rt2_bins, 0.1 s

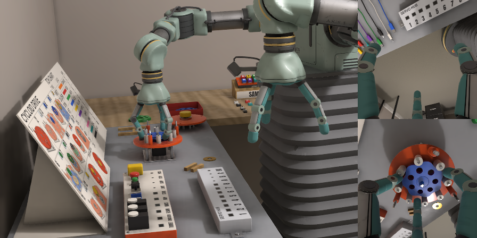R 539 -56 74, 0 0 -100, -100 0 0, 79, tips 0 -40 147, 54 31 147, -35 20 147. L 378 509 209, 0 0 -100, 0 -100 0, 142, tips 0 82 147, 71 -41 147, -71 -41 147. Base. Camera 781 1525 494, -19 -95 -23, -98 21 -6

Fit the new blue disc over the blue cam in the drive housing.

0 128 128 135 128 128 128 142 128 132 128 124 126 128 132 125 128 128 128 128 128 128 128 0 128 128 128 128 128 128 128 128 128 128 128 128
